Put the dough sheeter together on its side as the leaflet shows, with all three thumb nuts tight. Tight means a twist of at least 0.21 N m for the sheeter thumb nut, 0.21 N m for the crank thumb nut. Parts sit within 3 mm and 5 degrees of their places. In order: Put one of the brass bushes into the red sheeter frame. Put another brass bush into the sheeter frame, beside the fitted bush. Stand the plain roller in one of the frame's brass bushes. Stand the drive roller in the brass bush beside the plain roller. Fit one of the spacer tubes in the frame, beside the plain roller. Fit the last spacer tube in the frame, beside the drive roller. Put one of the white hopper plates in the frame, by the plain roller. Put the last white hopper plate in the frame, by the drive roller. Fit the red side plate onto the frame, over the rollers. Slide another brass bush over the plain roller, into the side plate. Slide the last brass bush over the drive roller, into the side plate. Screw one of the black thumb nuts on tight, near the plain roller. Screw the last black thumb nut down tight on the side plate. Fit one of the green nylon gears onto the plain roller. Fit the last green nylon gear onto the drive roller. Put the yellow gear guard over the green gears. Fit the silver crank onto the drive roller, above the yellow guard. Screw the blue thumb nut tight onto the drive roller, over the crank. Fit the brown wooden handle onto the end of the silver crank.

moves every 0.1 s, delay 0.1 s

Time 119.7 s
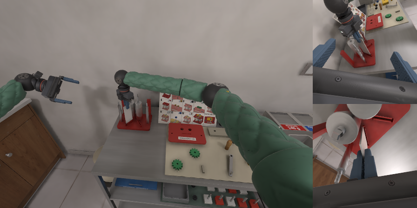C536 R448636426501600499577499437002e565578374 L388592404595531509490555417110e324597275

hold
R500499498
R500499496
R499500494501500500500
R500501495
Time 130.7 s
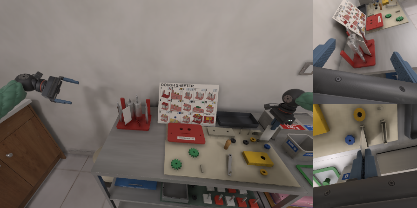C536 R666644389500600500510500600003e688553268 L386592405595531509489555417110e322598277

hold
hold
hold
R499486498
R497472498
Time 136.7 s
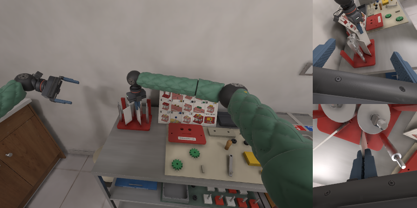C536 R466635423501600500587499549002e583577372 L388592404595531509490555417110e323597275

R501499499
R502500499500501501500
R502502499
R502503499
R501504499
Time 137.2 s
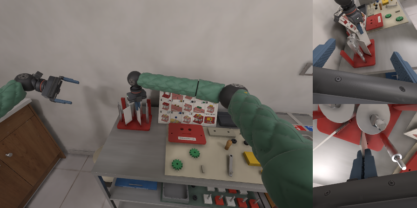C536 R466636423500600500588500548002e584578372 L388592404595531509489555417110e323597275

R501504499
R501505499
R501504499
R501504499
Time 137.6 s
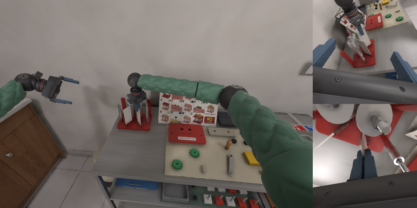C536 R466639423500600500588500548002e584579372 L388592404595531509490555417110e323597275

R501504499
R501505499
hold
R501498499
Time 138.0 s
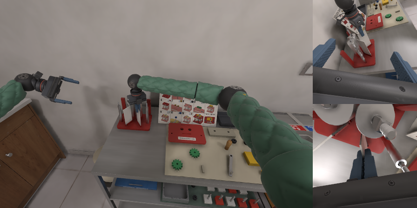C536 R466641423500600500588500548002e583580372 L388592404595531509489555417110e323597275

hold
hold
R502499499
hold
hold
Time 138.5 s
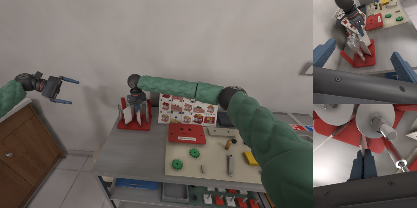C536 R466640423500600500588500548002e583580372 L388592404595531509489555417110e323597275

R501498499500502500500
R501498499500504500500
hold
R501499499500502500517
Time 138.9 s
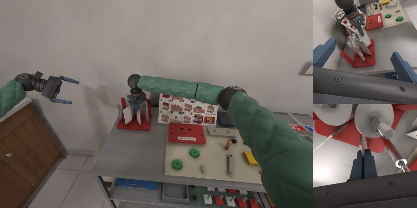C536 R466640423500600500589500546002e583581372 L388592404595531509490555417110e323597275

hold
hold
hold
hold
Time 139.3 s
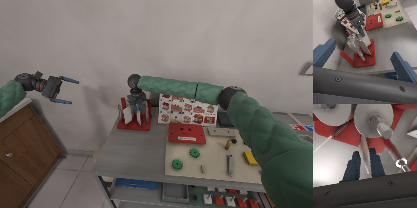C536 R466641423500600500589500545019e583581372 L388592404595531509489555417110e323597275

hold
hold
R502486499
R502472499
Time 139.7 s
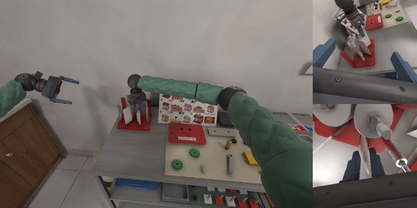C536 R466641423500600500589500545019e583581372 L388592404595531509490555417110e323597275

R504455500
R508448498500497500540e499476504
R524446495500491500540
R542457490500485500540
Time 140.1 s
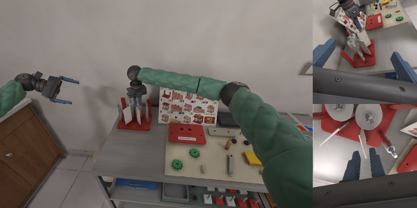C536 R468625423500600500589500546019e585573372 L388592404595531509490555417110e323597275

R559476489500481500540
R566494489500478500540
R566509489499477500535e550505480
R564518488499477499500e548505478 L501499499
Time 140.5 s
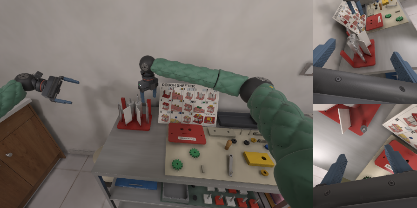C536 R488614419500600501574500567086e605568367 L388592404595531509489555417110e323597275

R561525488500478499500
R559529488500478500500
R560533487499479500500
R559535487499480500500e539510472
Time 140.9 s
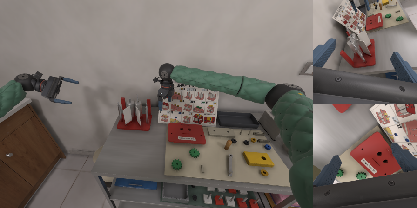C536 R513624415500600501549499587100e627571356 L387592404595531509490555417110e323597275

R556539488500481500500e534509473
R552542490500482500500
R545546491500484499500
R535545494500488499500
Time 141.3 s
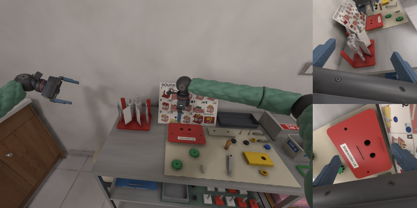C536 R536640411500600500522500597100e644574343 L387592404595531509489555417110e322597275

R522537496500493500500
R511528498500496500500
R504517499
R501509499
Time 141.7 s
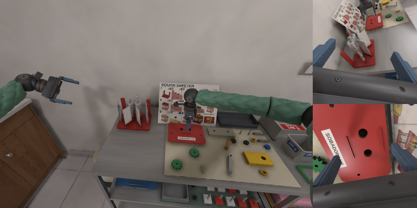C536 R546657409500600500510500600100e649579337 L387592404595531509489555417110e322597275

R501504500
R501502500
R500500499
Re494500506
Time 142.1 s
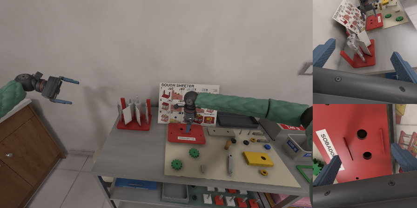C536 R547660409500600500509500600100e649581337 L387592404595531509489555417110e322597275

R500499499
hold
hold
hold
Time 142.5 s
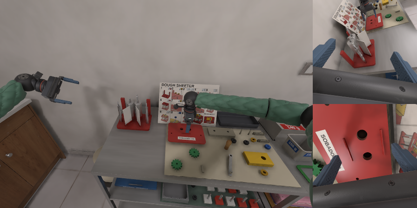C536 R547660409500600500510500600100e649580337 L387592404595531509489555417110e322597275

R500499499
R499499499
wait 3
R500503499
R500510499
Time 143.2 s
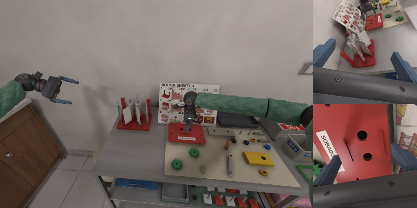C536 R546660409500600500510500600100e648580337 L387592404595531509489555417110e322597275

R500516499500499500500
R501517500
R500512500
R500505499
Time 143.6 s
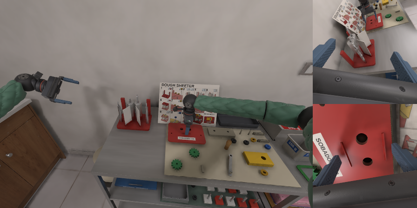C536 R546666410500600500509500600100e647582338 L387592404595531509489555417110e322597275

R500500499501500500460
R501499499500500500460
R501499499500500500460
R500499499500500500460
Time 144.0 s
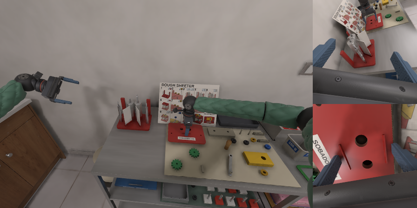C536 R546667410500600500509500600095e647583338 L387592404595531509489555417110e322597275

R500499499500500500490
R500499499500500500490
R500499499500500500490
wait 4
R500491498
R500481498
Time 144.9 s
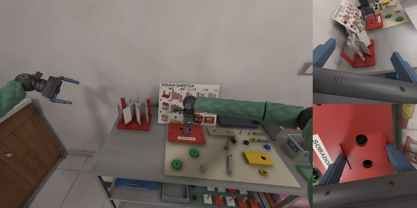C536 R546667410500600500509500600082e647583338 L387592404595531509489555417110e322597275

R497465500
R493454502
R486450502499500501460
R480453504500500500460e483489518
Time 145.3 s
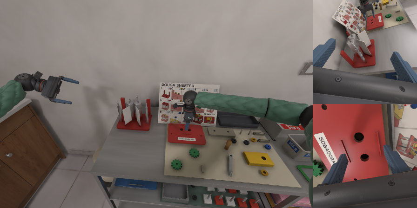C536 R545656410500600500509500600071e648579337 L387592404595531509489555417110e322597275

R503507499500500500460
R512525497500500500460
R513521496499500500460
R501497500501500500472
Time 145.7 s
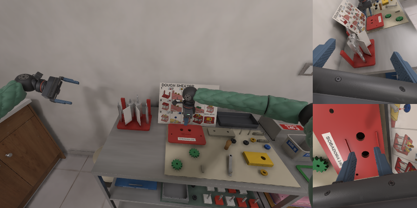C536 R545654410500600500509500600028e648579338 L387593404595531509490555417110e323597275

hold
R500499498500500500540
R500499498500500500540 L500498498
R500499499500500500540
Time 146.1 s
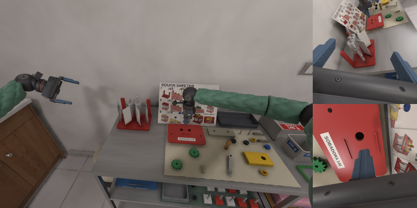C536 R544653410500600501509499600000e648579338 L387592404595531509489555417110e322597275

R501499499500500500540
R501499499500500500540
R501499499500500500540
R500499499500500500536
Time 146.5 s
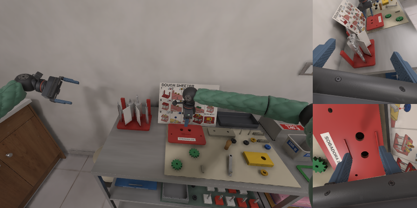C536 R544653410500600501509499600065e648579338 L387592404595531509489555417110e322597275

hold
hold
R502504498
R503510496
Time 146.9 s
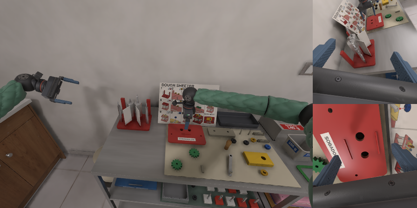C536 R544654410500600501509499600101e648579338 L387592404595531509489555417110e322597275

R504513495
R505513496
R505513496
R504513496
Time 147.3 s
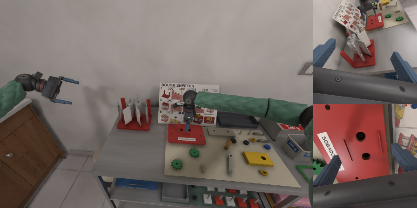C536 R545659409500600501509499600101e648581337 L387592404595531509489555417110e322597275

R502513496
R501512498
R501513499
R501511499
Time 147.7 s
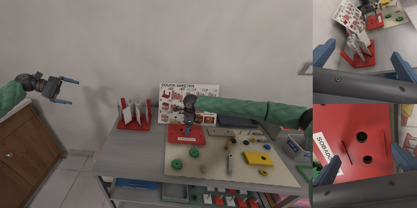C536 R546665408500600500509500600101e648583337 L387592404595531509489555417110e322597275

R500507499
R500501499500499500460
R500501499500500500460
R500501499500500500460
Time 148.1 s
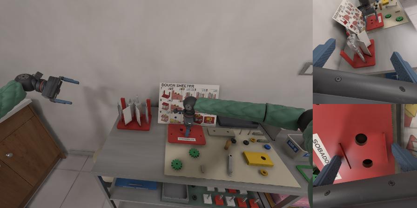C536 R546668408500600500508500600100e648584337 L387592404595531509489555417110e322597275

R500501499501500499460
R500501499500500499490
R500501499500500500490
R500501499500500500490
